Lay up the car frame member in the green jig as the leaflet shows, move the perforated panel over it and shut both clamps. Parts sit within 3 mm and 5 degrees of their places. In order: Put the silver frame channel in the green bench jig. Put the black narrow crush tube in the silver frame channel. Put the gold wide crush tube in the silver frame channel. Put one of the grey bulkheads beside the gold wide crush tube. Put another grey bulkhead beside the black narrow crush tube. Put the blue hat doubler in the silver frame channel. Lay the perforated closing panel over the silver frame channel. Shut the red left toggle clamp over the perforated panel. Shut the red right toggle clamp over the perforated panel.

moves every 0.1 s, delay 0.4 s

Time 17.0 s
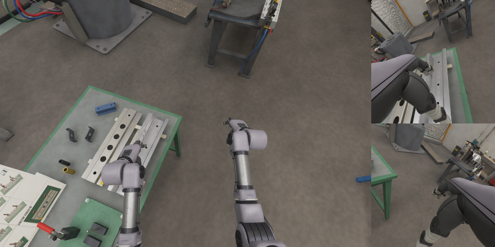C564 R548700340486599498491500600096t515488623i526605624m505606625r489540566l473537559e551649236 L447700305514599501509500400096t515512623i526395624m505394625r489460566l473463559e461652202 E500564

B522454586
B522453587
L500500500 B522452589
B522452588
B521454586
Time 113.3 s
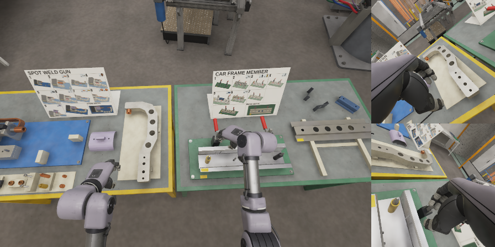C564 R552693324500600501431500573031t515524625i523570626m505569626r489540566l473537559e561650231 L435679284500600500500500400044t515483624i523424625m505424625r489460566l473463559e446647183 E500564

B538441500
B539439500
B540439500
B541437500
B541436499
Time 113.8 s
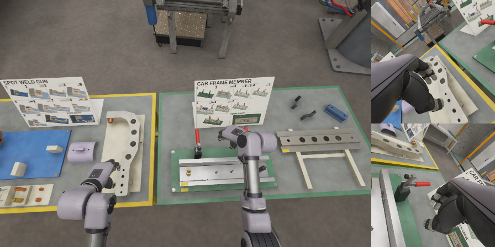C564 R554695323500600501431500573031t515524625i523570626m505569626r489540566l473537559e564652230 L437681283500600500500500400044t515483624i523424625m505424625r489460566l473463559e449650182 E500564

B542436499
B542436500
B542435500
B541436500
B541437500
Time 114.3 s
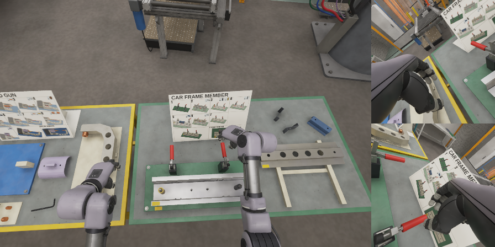C564 R555695323500600500432500573031t515524625i523570626m505569626r489540566l473537559e564652230 L438682283500600500500500400044t515483624i523424625m505424625r489460566l473463559e449650183 E500564

B540440500
B539441500
B537443500
B535445500
B534448500
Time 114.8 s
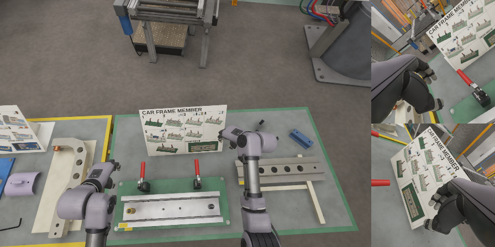C563 R556695327500600501431500573031t515524625i523570626m505569626r489540566l473537559e566652235 L439682287500600500500500400044t515483624i523424625m505424625r489460566l473463559e451650186 E500564

B531452500
B529456500
B526460500
B524463500
B522467500
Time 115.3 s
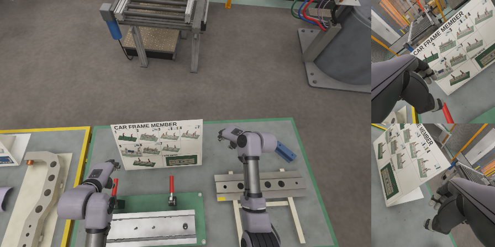C564 R552695324500600501431500572031t515524625i523570626m505569626r489540566l473537559e561652230 L435681283500600500501500400044t515483624i523424625m505424625r489460566l473463559e447650182 E500564

B518473500
B515477500
B511482500
B509486500
B506492500
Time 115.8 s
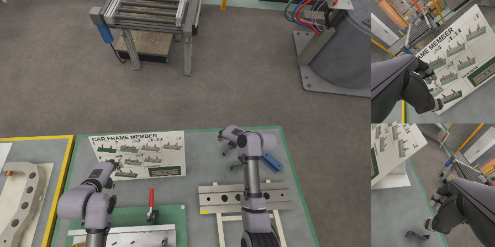C564 R551694323500600501432500573031t515524625i523570626m505569626r489540566l473537559e558651229 L433681283500600500500500400044t515483624i523424625m505424625r489460566l473463559e443649182 E500564

hold
hold
hold
hold
hold
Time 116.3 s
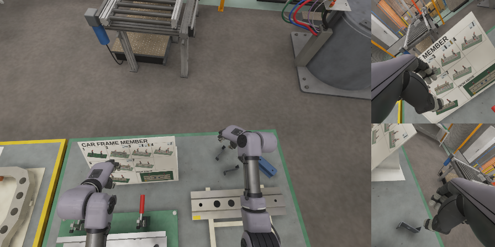C565 R549695315500600501431500573031t515524625i523570626m505569626r489540566l473537559e555652220 L432682274500600500500500400044t515483624i523424625m505424625r489460566l473463559e440650172 E500564

hold
R500504500t500503500i500497500m500498500
R501508500t500506500i499494500m500494500
R501513500t500503499i500498499m500499499
R501517501t501509498i500496499m500496499r500501499l500500499
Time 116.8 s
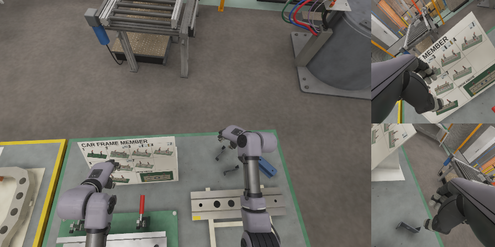C565 R548695314500600501431500573031t515524625i523570626m505569626r489540566l473537559e555652219 L431682274500600500500500400044t515483624i523424625m505424625r489460566l473463559e440650171 E500564

R502522501t500502500i500498500m500498500r500501500l500501500
R502526501500500500500t500504499i500498500m500497500
R502528501t500508498i500495499m500495499r500500498l500500498
R502529501t500499500i500499500m500499500r500499501l500500501
R502527501500500500500i500501500m500501500
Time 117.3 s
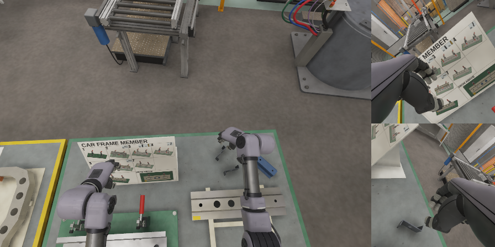C565 R549703315500600500431500573017t515532624i522564625m505564625r489540565l473537559e556652219 L431682274500600500500500400044t515483624i523424625m505424625r489460566l473463559e440650171 E500564

R502528500i500502501
R501528501
R500528501
R500526500
R500524499
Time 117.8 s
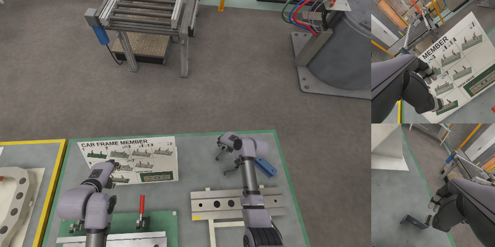C565 R550718315500600500431500573017t515531624i522563625m505563625r489540566l473538560e557652222 L431682274500600500500500400044t515483624i523424625m505424625r489460566l473463559e440650171 E500564

R500521500
R500517500
R500512500
R500509500
hold
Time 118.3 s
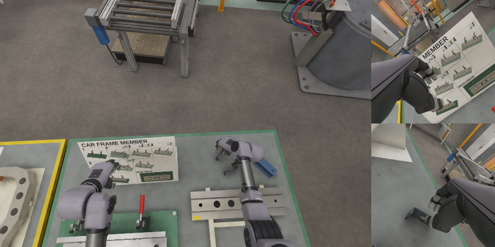C565 R550731315500600500431500573018t515531624i522563625m505563625r489540566l473538560e557650227 L431682274500600500500500400044t515483624i523424625m505424625r489460566l473463559e440650171 E500564

R500501500
hold
hold
Rt500502501i500496500m500497501
R500500501t500504501i499494500m500496501
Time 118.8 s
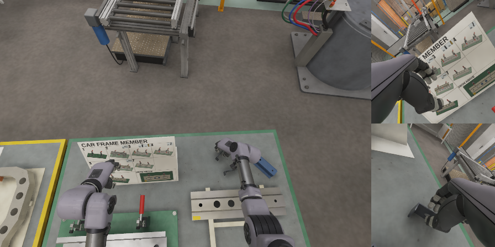C565 R550735315500600500431500573018t515531624i522563625m505563625r489540566l473538560e557650229 L431682274500600500500500400044t515483624i523424625m505424625r489460566l473463559e440650171 E500564

Rt500505500m500495500
Rt500506500i499494500m500494500
Rt500506500i499494500m500494500
Rt500505500i499494500m500494500
Rt500506499m500494499
Rt500504499i500497499m500498499r500501499l500500499
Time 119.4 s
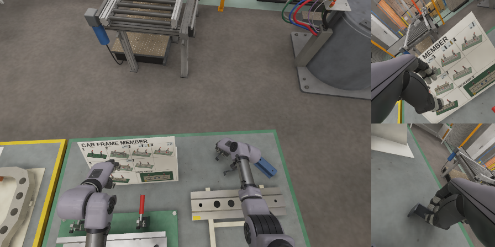C565 R550735315500600500431500573007t515536625i521557626m505558626r489540566l473538560e558649229 L431682274500600500500500400044t515483624i523424625m505424625r489460566l473463559e440650171 E500564

Rt501508497i500495498m500497498r500501498l500500498
Rt501511496i500494497m500497497r500500497l500500497
Rr500500497
Rt501511497i499493498m500495498r500500497l500500498
Rr500500497l500500498
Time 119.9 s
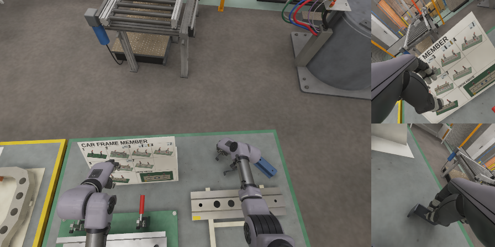C565 R550735315500600500431500573000t515539625i521553626m505553626r489540565l473538559e557649229 L431682274500600500500500400044t515483624i523424625m505424625r489460566l473463559e440650171 E500564

Rr500500497l500500498
hold
Rt502511496r500501497l500500498
hold
R500497500
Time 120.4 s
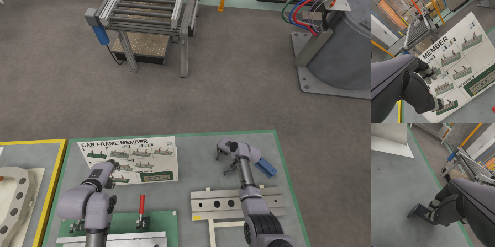C565 R550735315500600500431500573000t515540625i521552626m505553625r489540561l473538556e558649229 L431682274500600500500500400044t515483624i523424625m505424625r489460566l473463559e440650171 E500564

R500494500r500501498l500501498
R500490500
R500487500
R500483500500499500500
R500480500500497500500t501511496i499493497r500501499l500501499
R500479500500493500500
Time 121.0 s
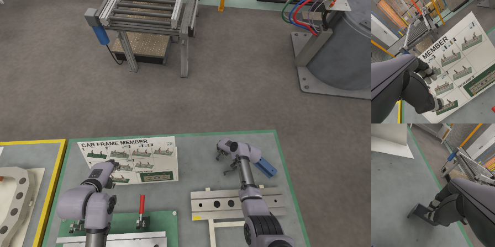C565 R550734315500600500431500573000t515540625i521552626m505553625r488542557l473539553e557650228 L431682274500600500500500400044t515483624i523424625m505424625r489460566l473463559e440650171 E500564

R500479499500490500500
R499478499500488500500
R499478499499488500500
R498480499499488501500
R498480498500488501500
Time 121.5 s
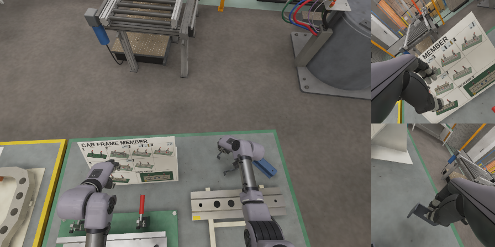C565 R550724315500600500426500568000t515540624i521552626m505553625r488543555l472540551e558651225 L431682274500600500500500400044t515483624i523424625m505424625r489460566l473463559e440650171 E500564

R498480497500488500500
R497479497500488500500
R496479497499488500500
R496479496499488500500
R496479495500488501500
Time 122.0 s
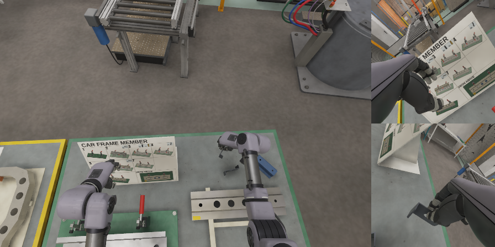C565 R549713314500600500414500550000t515540624i521552626m505553625r488543555l472540551e560650227 L431682274500600500500500400044t515483624i523424625m505424625r489460566l473463559e440650171 E500564

R496480495500488501500
R496480495499488500500
R495481495499489500500
R495480495500488500500
R496480495500488500500
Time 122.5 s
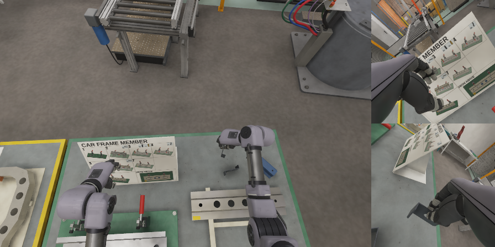C565 R547702312500600501405500530000t515540624i521552626m505553625r488543555l472540551e560650229 L431682274500600500500500400044t515483624i523424625m505424625r489460566l473463559e440650171 E500564

R496481495499489500500
R497483495499490500500
R497485496499491500500
R498488498500493500500
R498491499500494500500
